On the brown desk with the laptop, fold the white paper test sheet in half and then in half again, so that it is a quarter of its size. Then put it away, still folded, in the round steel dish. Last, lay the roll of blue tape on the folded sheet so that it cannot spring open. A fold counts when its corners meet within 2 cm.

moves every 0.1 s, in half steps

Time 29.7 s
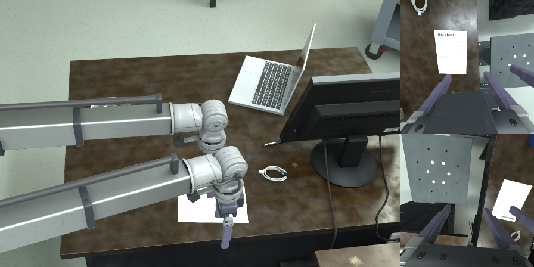C544 R525770439500600500485500599080e502707429 L517770477500600500515500401080e492707473

R499498498 L499498498
R497498500501502502500 L500498500500496500500
R495496504505506503500 L500498503500492500500
R492496507511514506500 L501498507500484500500
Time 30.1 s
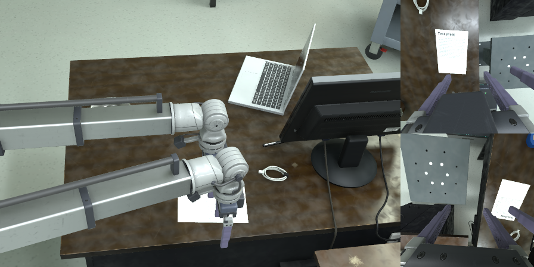C544 R525770440499600502488497599080e502707429 L517770478500600500518500402080e492707474

R491494508515522511500 L504498510500474500500
R491492511517526514500 L506498513500468500500
R491490514519528516500 L506498516500464500500
R489488515520528517500 L504498517500464500500
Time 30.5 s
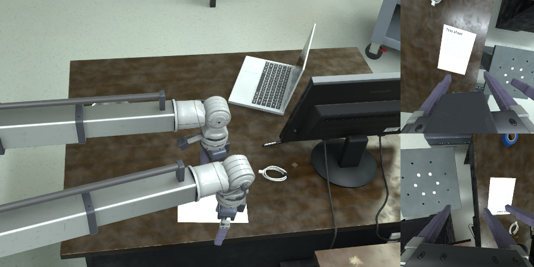C544 R523769442490598516508485599080e505707424 L518770481500600500541500409080e493707476

R489484512520530517500 L504496517502462499500
R489482512521530519500 L506496516502462499500
R491478514520528520500 L506496516500462500500
R492476512520526520500 L506496516500462500500
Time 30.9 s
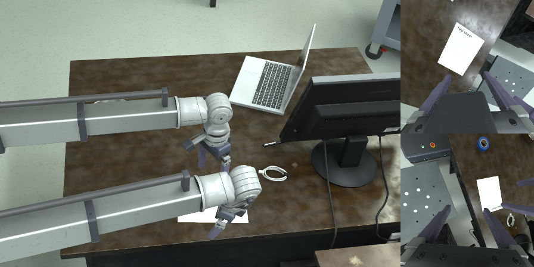C544 R521766445482593532531474591080e508707418 L520770484500600500564500423080e495707479

R494474511520526520500 L504498517500462500500
R494470511520526523500 L504498517500462500500
R495466510518526524500 L504496517500462500500
R498464507518526524500 L506496516500462500500
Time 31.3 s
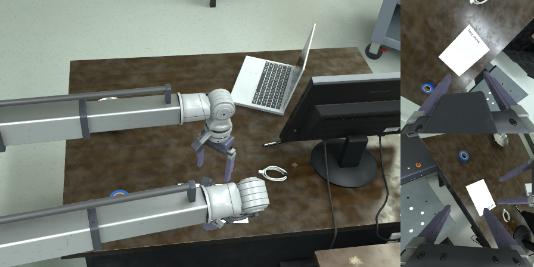C544 R520760447476584548552469580080e511707411 L521770488500600500583500444080e496707482

R498462507518524524500 L506496516500462500500
R497460505519524525500 L506498519500462497500
R498456504519522525500 L506498519502460499500
R498456501519520525500 L504498517500460500500
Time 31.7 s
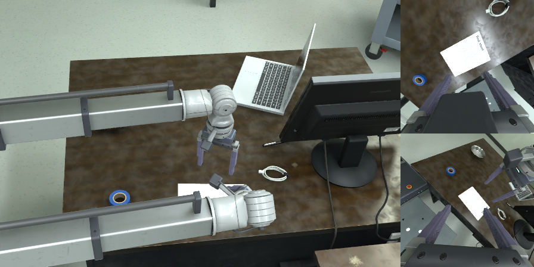C544 R520752448471572563570470565080e514707404 L523770492500600500595500469080e498707486

R502454499518520527500 L504498517500462500500
R503452497518520527500 L504496517500462500500
R503452497517518525500 L504496517500464500500
R502458496516514521500 L502496514500470500500
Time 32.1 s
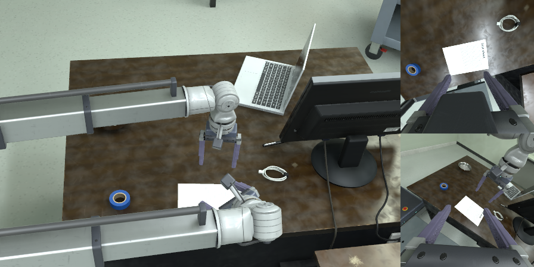C544 R521744448468558575583478552080e516707397 L524770495500600500600500495080e499707489

R500470497510508515500 L501498510500478500500
R499480498505504509500 L500496506500488500500
R497490500503502503500
hold
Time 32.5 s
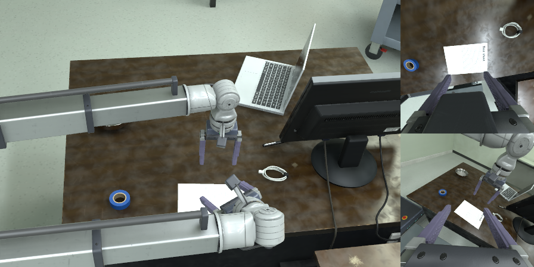C544 R521741448468553578585480549080e517707394 L524770496500600500600500503080e500707490

L499496498
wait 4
R497496500
hold
hold
hold
R499500498 L497500500
R499510498e500512500 L497510500e497512500
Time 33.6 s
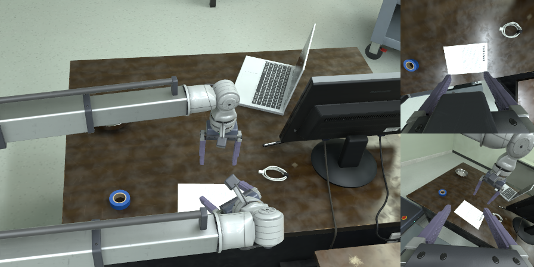C544 R521741448468553578585480549080e517707394 L524770496500600500600500503080e500707490

R497522500e500526500 L500524500e497526500
R497536500e500538500 L500538500e499538498
R497548500e500546503 L499548498e497546500
R499558498500500500500e498548504 L497558500e497548500
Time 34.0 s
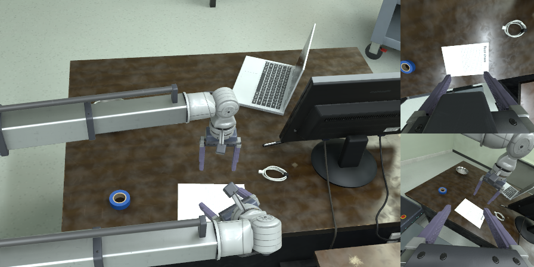C544 R521748448468553578585480549080e516715394 L524778496500600500600500503080e500715490

R499554498e500546503 L497556500e497546500
R499552498e500546503 L497558500e497546500
R497548500e500546500 L499556498e499546498
R497550500e500546503 L499558498e499546498
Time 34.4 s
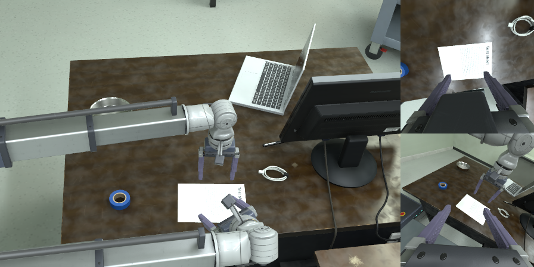C544 R521759448468554578585480549080e516725395 L524788496500600500600500503080e500725490

R497548500e500546500 L500556500e499546498
R499548498e501546502 L500556500e497546500
R499548498e500546500 L497556500e497546500
R499548498e501546502 L497554500e497546500
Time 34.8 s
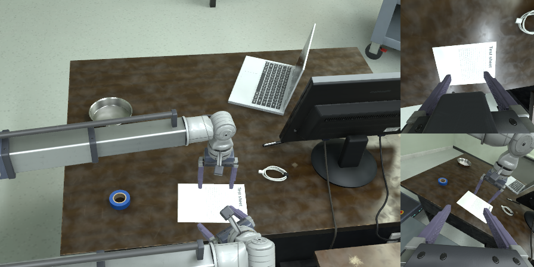C544 R521769448468554578585480549080e516735395 L524798496500600500600500503080e500735490

R497550500e501546502 L497556500e497546500
R498548501e500546500 L500554500e499546498
R500538500e503546497 L499546498e499546498
R499524498e503534497 L499532498e497534500
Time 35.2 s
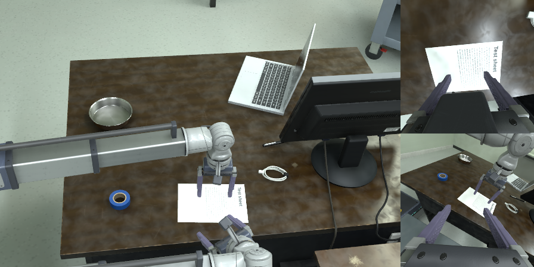C544 R521778448468553578585480549080e517745394 L524808496500600500600500503080e500745490

hold
hold
hold
hold
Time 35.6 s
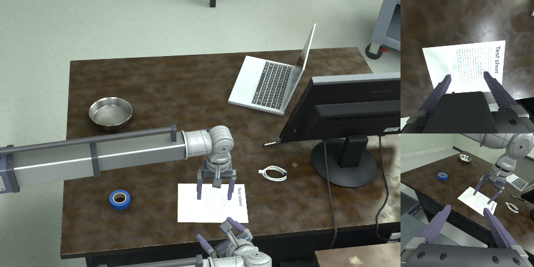C544 R521780448468553579585480548080e517747394 L524809496500600500600500503080e500747490

hold
L497498503
L494498505502500499500
L494498505
L493498504
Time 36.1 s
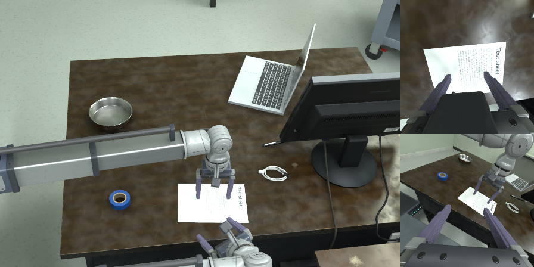C544 R521780448468553579585480548080e517747394 L523809497500600500600500503080e499747491

hold
hold
hold
R500502500 L499502498
R500514500e500518500 L499514498e498518501
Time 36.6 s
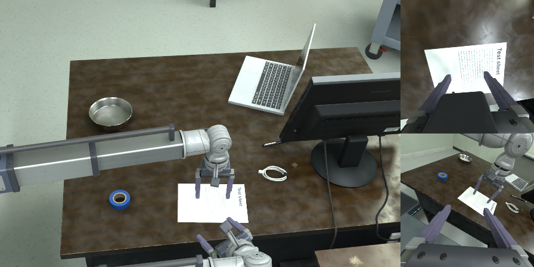C544 R521780448468553579585480548080e517747394 L523810497500600500600500503080e499747491

R497530500e500532500 L499530498e498532501
R497536500e500538500 L500536500e498538501
R497530500e500532500 L498530501e498532501
hold
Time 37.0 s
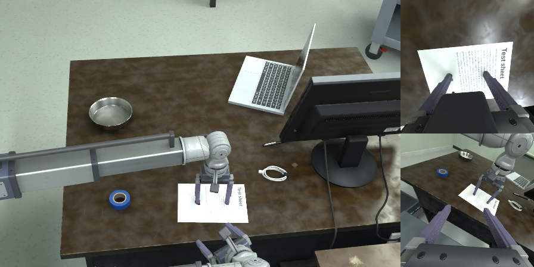C544 R521786447468553579585480548080e517753394 L523815497500600501600500503080e499753491

R501500502 L501500502
hold
L500498500
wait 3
R499500498 L500500500
hold
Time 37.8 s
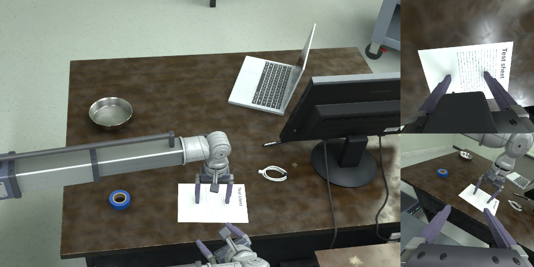C544 R521786448468553579585480548080e517753394 L523815497500600500600500503080e499753491

hold
hold
R503494500503502503500 L500500500500500500490
R504488499504504507500 L500500500500500500490
